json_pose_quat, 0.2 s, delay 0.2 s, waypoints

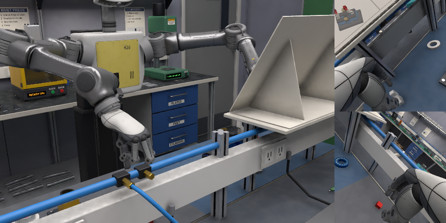R 793 -354 142, 0 0 -100, 95 32 0, 32, tips 15 26 134, 26 75 136, 7 75 136, -11 43 71. L 766 341 101, 0 -1 -100, -96 28 0, 17, tips 15 -28 134, 16 -74 136, 7 -47 79, -11 -44 71. Camera 1452 -762 501, -76 59 -27, 62 79 -2
{"right": {"position": [0.793, -0.354, 0.142], "rotation": [0.000, -0.581, -0.814, 0.000], "gripper": 0.032, "thumb": [0.015, 0.026, 0.134], "index": [0.026, 0.075, 0.136], "middle": [0.007, 0.075, 0.136], "ring": [-0.011, 0.043, 0.071]}, "left": {"position": [0.766, 0.341, 0.101], "rotation": [0.003, 0.600, -0.800, 0.001], "gripper": 0.017, "thumb": [0.015, -0.028, 0.134], "index": [0.016, -0.074, 0.136], "middle": [0.007, -0.047, 0.079], "ring": [-0.011, -0.044, 0.071]}}

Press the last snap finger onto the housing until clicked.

{"right": {"position": [0.793, -0.354, 0.141], "rotation": [0.000, -0.582, -0.813, 0.000], "gripper": 0.033, "middle": [0.006, 0.076, 0.136]}, "left": {"position": [0.792, 0.354, 0.094], "rotation": [0.000, 0.593, -0.805, 0.003], "index": [0.016, -0.074, 0.135], "middle": [0.007, -0.047, 0.080], "ring": [-0.011, -0.044, 0.070]}}
